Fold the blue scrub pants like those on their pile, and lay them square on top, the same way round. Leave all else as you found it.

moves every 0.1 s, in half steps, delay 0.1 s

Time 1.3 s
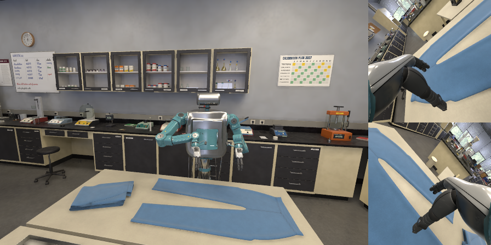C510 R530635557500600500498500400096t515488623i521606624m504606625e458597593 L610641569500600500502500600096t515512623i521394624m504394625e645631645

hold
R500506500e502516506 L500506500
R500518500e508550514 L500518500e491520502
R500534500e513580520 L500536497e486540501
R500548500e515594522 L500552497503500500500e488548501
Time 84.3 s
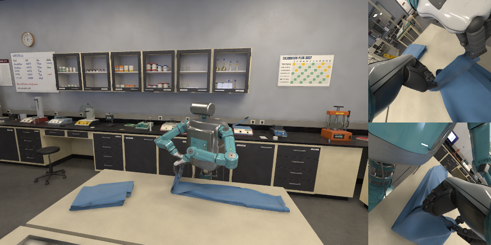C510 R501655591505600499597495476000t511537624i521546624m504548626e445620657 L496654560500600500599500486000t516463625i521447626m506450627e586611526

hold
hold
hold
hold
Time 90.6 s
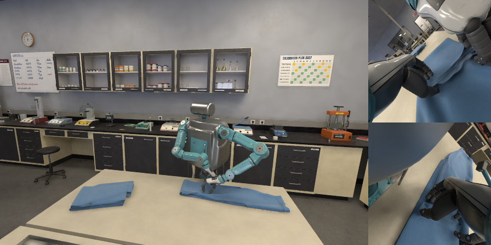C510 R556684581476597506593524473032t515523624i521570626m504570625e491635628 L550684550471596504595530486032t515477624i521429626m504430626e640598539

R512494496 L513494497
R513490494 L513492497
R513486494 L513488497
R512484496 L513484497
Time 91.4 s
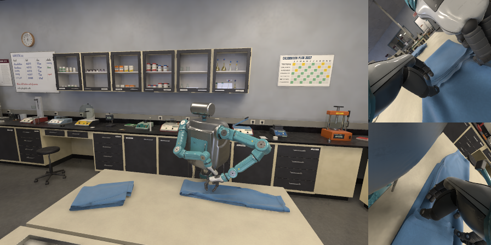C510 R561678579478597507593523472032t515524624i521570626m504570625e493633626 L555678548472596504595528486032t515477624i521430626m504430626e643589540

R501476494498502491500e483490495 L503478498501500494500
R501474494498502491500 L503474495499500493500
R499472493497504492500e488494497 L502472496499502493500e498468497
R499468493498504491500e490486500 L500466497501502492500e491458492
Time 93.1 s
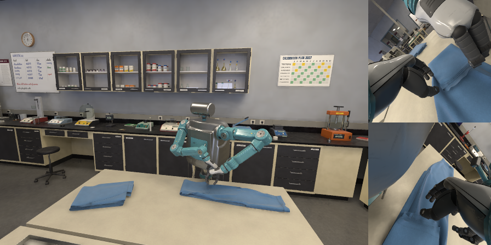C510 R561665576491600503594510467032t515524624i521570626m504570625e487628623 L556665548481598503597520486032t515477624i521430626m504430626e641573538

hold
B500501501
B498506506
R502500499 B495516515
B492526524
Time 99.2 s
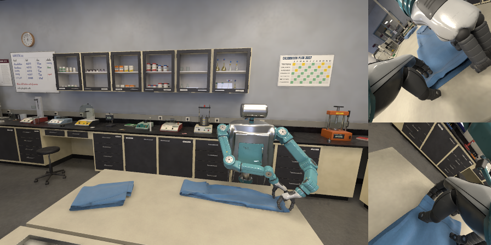C510 R680688537495600501597505477050t515514624i521578625m504579625e594633569 L675688509491600501598509485050t515486624i521421626m504421625e742634560

Ri501502500 Lm501499499
Rt500504500i501498500m500497500 Lt500496500i500503500m500503500
Rt500506500i500495500m500495500 L498508501501500502500t500495500i500505500m500505500
R497506500 Li500505500
R496506501502500503500t500505500m500495500 L496506501501500504500i500506500m500505500
R493506501t500504500i500495500m500495500 Lt500495500i500506500m500505500
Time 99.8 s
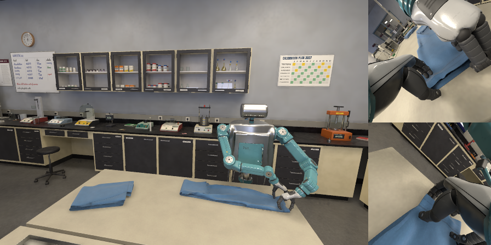C510 R680688537494600501597506477043t515517624i521575625m504574625e594633569 L675688509491600501598510485045t515485624i521425626m504425625e742634560

R493506501501500504500t500504500m500495500 L496508501501500504500t500495500i500506500m500505500
Rt500504500i500495500m500495500 L494508502501500504500i500506500m500505500
R493506501501502504500t500505500i500495500m500495500 L494508502502500506500t500495500i500506500m500505500
R492506499501502504500i500495500m500495500 L494508502502500506500t500494500i500507500m500505500
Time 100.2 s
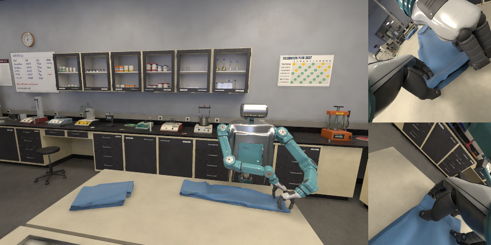C510 R679688537493600502597507477035t515520624i521572625m504569625e594633569 L674687509488599501598512485037t515484624i521432626m504430625e742634560

R490506500501502504500t501505500i500495500m500495500 L494510502i500507500m500505500
R490506500t500505500i500495500m500494500 L492510503501500504500t500494500i500507500m500505500
R490506500501502504500t500505500i500495500m500494500 L492510503502500506500t500494500i500507500m500506500
Rt500505500i500495500m500494500 L492510503502500506500t500493500i500508499m500506500
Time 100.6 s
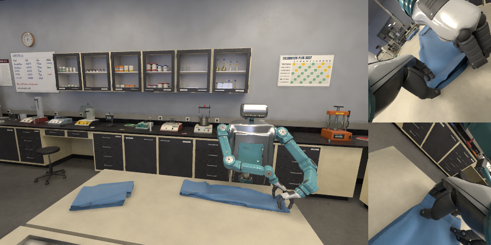C510 R678688537491600502597509476027t515524625i521567625m504565626e593633569 L673687509486599502598514485030t515482625i521438626m504435626e741635560

R493506501501500504500t500506500i500495500m500494500 L492510503502500506500t500493500i500508499m500506500
R490506500502502506500t500506500i500495500m500494499 L492510503501500507500t500492499i500508499m500506499
R490506500502502506500t500506500i500495500m500493499 L492512503502500509500t500492499m500506499
R490506500502502506500t500506500i500494500m500493499 L492512503502500509500t500492500i500506499m500506500
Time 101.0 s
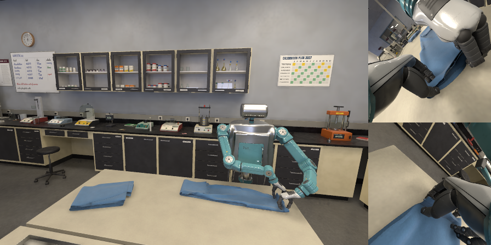C510 R677688538488599503596512475015t515530625i521561626m504558626e593632569 L671687510483598502597518486018t515478625i521447626m504442626e741636560

R490506500502502506500t500507500i500494500e504504505 L492510503t500493500i500506499m500505500
R490506500502500506500t500507499i500494499m500493499e505506506 L491512505502500506500t500493500m500506500
R491506502502500506500t501503499i500493499m500498499e505506506 L491512505502500509500t500491499m500507499
R491508502502502506500i500493499e502506503 L492512503t500491499m500507499
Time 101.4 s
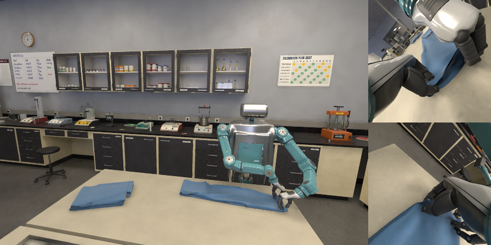C510 R675688538485599504595516475008t515532625i521556626m504554627e594633569 L670687510478598503597522486008t515474625i521453624m504447626e740636561

R493506501501502504500e500504503 L494512502501500504500t500490498i499503499m500503498
R494506499i500493499 Lt501479494i498510495m500506496
Ri500493498 Lt503469489i497516492m500509495
Rt501515496i499492497m500495498 Lt503468488i498517491m501509495
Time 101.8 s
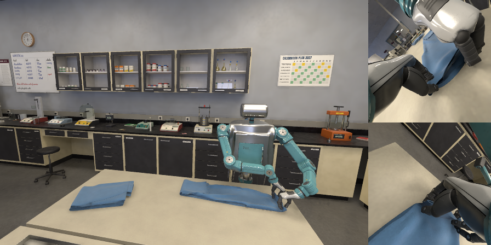C510 R675688538483598504595518474008t515530625i522552626m504555626e595633570 L669687510476597503596524486002t515470624i519455624m504451625e740637561

Rt503526491i498486493m500491496
Rt504534486i497481490m501489494 Lm501508496
hold
Rt504532487i497483492
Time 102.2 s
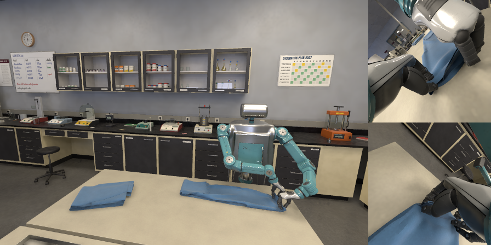C510 R675688538483598504595518474005t514532625i522550625m504553625e595633570 L669687510476597503596524486000t515468625i521455624m504453624e740637561

Rm500490495 Lt503469487m502508496
hold
R497502500t504532487i497482491 L498506501
R496496501m500489495 L498498501502500499500
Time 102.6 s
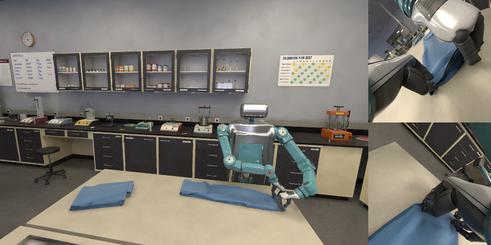C510 R675688538483598505595518474004t515532625i522550625m504553625e595633569 L669687510476597503596524486000t515468624i521455624m507454624e740637561

R493488501500500497500e491506505 L497490502
R493482501e491508507 L497484502500500497500
R494476502499500498500t504532487e491506505 L494478502
R494472502499500498500e490504503 L493474501500500497500
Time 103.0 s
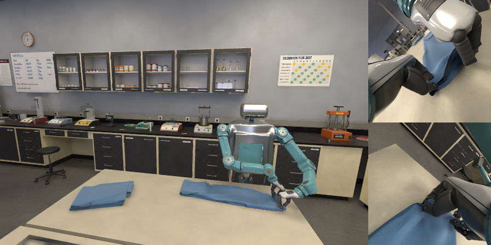C510 R674686538484599505595517474003t514533625i520550625m503552625e593634570 L668685511477597503596523486000t515468624i521455624m507455624e740636561

R491470502500500497500e488504504 L490470500
R488468501500500497500i498481491e488502504 L490468500500500497500
R487464503500500497500e487502503 L488464501499500496500
R487462503499500498500e486502501 L487460503499500496500
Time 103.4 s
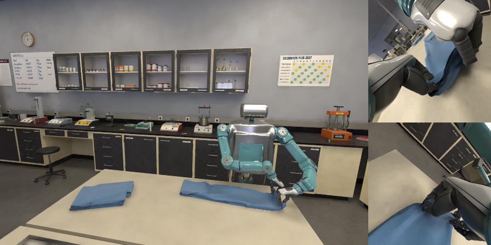C510 R672679538486599504595515474003t514533625i521550625m503552625e591635571 L666679511479598503597522486000t515468624i521455624m507455624e741635560

R484458502498500497500m502489495e486502501 L484458502499500496500
R481456502499498496500e484500502 L482456504499500496500
R480454503e484500500 L478454505499502496500
R478454505500498497500e484500500 L478454505501502494500
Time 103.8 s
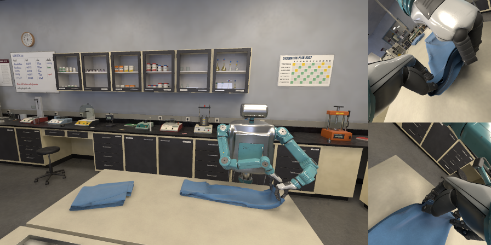C510 R668669539489599503596512475003t515533625i522550625m504552626e587635571 L663669512483598502597518486000t515468624i521455624m507455624e741631556

R478454505499500496500t504533486e484500500 L475454504501500494500
R475452504e486498501 L475452504499500496500
R474454505500498497500e487498500 L474452505499500496500
R475454504500498497500e486498498 L472454504499500496500
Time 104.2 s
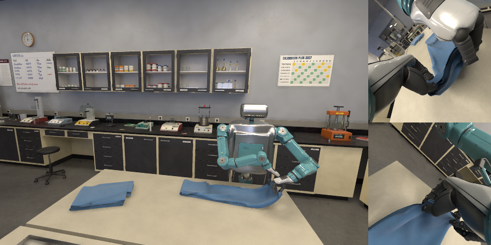C510 R663659540491600502596509475003t515533625i523550625m504552626e583635571 L658659513486599502598514485000t515468624i521455624m507455624e738629551

R475456504499498496500e486498498 L472456504499500493500
R474458505e484496500 L472458504499500493500
R472460507500500497500e486496501 L471458505498500494500
R471460505499500496500e486498501 L471460505498500494500
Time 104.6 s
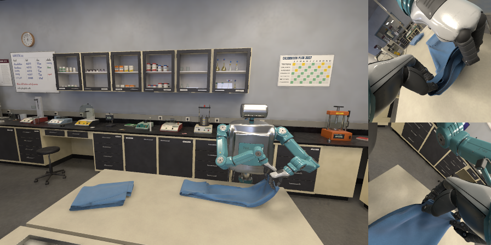C510 R658650541494600501597506476003t515533625i523550625m504552626e580634571 L652650513491600501599509485000t515468624i521455624m507455624e733625546

R472462504499498496500e487498500 L472464507501500494500
R472464504e486496498 L471464505501500494500
R472466504500498497500e486496498 L472466504499500496500
R474468505e487498500 L472468504499500496500
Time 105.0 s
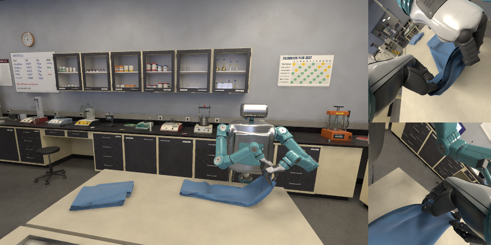C510 R653643542497600501597504477003t515533625i523550625m504553626e578634571 L647643514495600501599505485000t515468624i521455624m507455624e729622542

R475472504500500497500e488498501 L474472505499500496500
R477474503499500498500e490496500 L475474504499500496500
R478478505499500498500e490498500 L478476505499500496500
R481478505499500498500 L480478503
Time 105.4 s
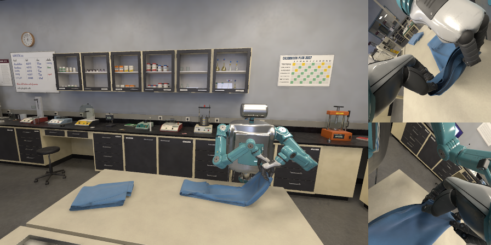C510 R647636543499600500597501477003t515533625i523550625m504553626e575633572 L641636515499600500599501485000t515468624i521455624m507455624e722618538

R487484503 L487486503500500497500
hold
hold
R500500500
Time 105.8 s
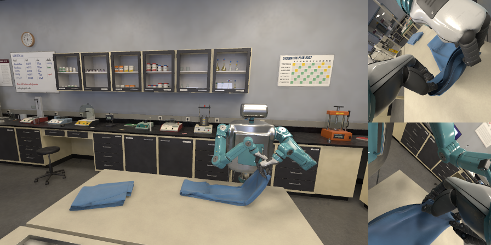C510 R644634543500600500597500477003t515533625i523550625m504553626e574633571 L639634516500600500599500485000t515468624i521455624m507455624e720617537

hold
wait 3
B500499500
B500493500
B500484501
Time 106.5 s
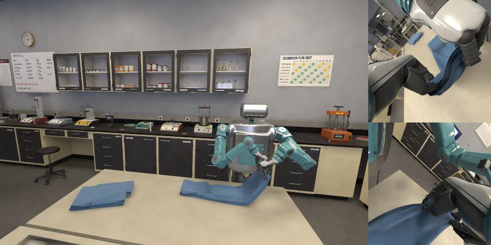C510 R644634543499600500597501477003t515533625i523550625m504553626e573633572 L638634516500600500599500485000t515468624i521455624m507455624e719617537

B501473501
R496500501 B501463501
B501455501
B501448502
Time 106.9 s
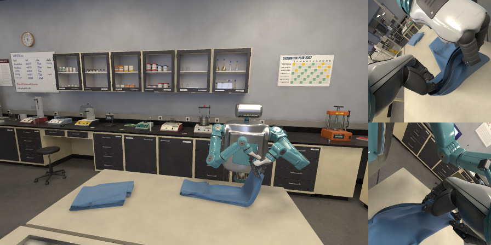C510 R629634546499600500597501477003t515533625i523550625m504553626e558633574 L623634519500600500599500486000t515468624i521455624m507455624e704617540

B501442502
B501438502
B501435502
B501434502
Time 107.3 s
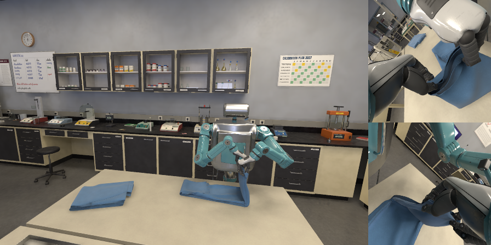C510 R603634550499600500598501478003t515533625i523550625m504553626e532633578 L597634523500600500599500486000t515468624i521455624m507455624e678617545

B501434502
B501436502
B501440502
B501445501
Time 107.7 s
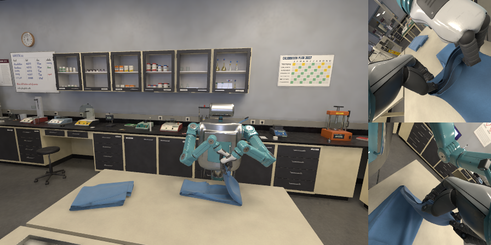C510 R575634555500600500598500479003t515533625i523550625m504553626e504633582 L570634528500600500599500487000t515468624i521455624m507455624e650617550

B501452501
B501459501
B500468501
B500478501
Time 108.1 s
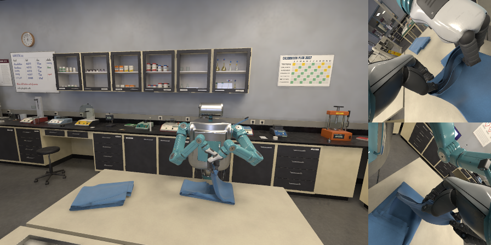C510 R558634558500600500598500479003t515533625i523550625m504553626e489633584 L553634530500600500599500487000t515468624i521455624m507455624e635617552

L503498500 B500488501
hold
hold
hold
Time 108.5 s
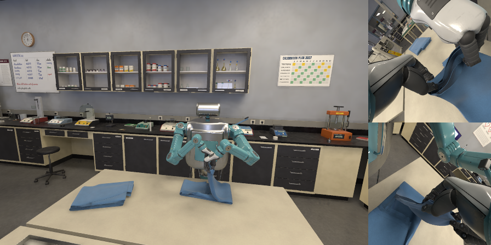C510 R554634558500600500598500479003t515533625i523550625m504553626e483633585 L549634531500600500599500487000t515468624i521455624m507455624e629617553

hold
hold
hold
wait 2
R498500501 L497500500
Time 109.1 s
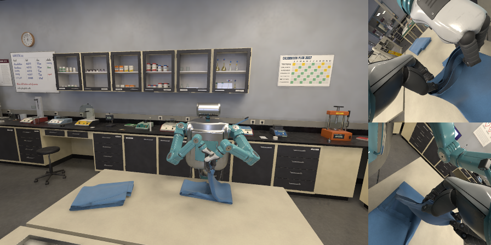C510 R554634558499600500598500479003t515533625i523550625m504553626e483633585 L549634531500600500599500487000t515468624i521455624m507455624e629617553

R488504501 L488504501
R475508504500500497500e469504512 L477508506
R467510506499500496500e459506519 L468510508499498498500
R463512509499500496500 L462512507
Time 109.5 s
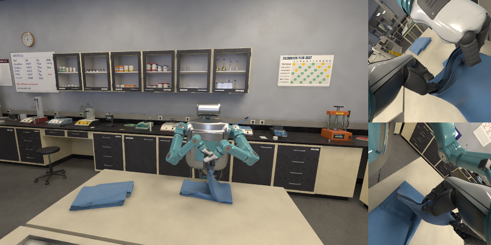C510 R552635559500600500598500479003t515533625i523550625m504553626e480633586 L547635531500600500599500488000t515468624i521455624m507455624e627617553

R461514508499500496500 L459516507
R459518507499500496500 L458518508502500499500
R455520508499502496500 L455520508500498497500
R453522509501502494500 L453522509
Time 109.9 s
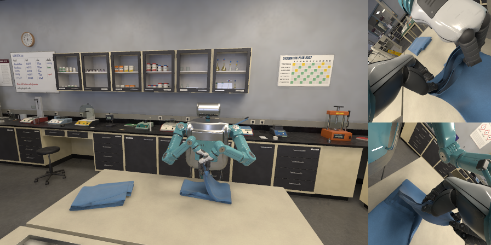C510 R542639561504600499598496479003t515534625i523550626m504553626e469637595 L537639533502600501599498489000t515468624i521455624m507455624e619618553

R452524510499500493500 L452524510499498498500
R453526509498500494500 L452526510499498498500
R452528510498500494500 L451528508499498498500
R451530508499500496500 L451530508
